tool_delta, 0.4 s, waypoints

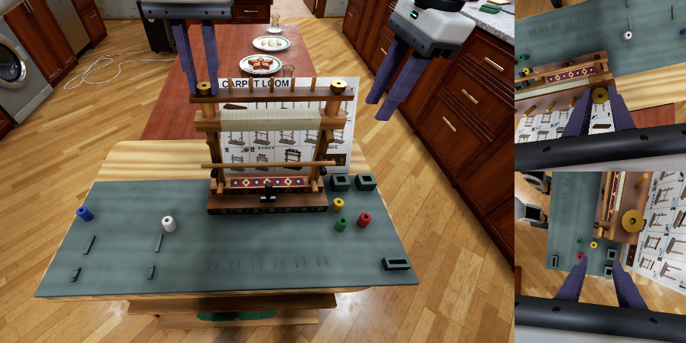R 236 266 404, -12 99 -1, -4 0 100, 45. L -101 236 425, 0 100 0, -100 0 5, 29. Base. Head 0 49. Camera 612, 0 75 66, 100 0 0

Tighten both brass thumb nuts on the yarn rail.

R471471584501509491503 L500500500500500500496
